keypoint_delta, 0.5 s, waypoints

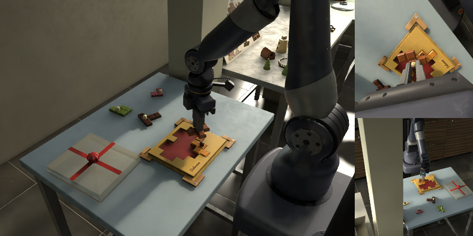R 63 585 740, 0 100 0, 40 0 -92, 13. Base. Camera 660, 0 60 80, 100 0 0

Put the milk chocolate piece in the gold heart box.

R477500464493499491506500510 B500500500
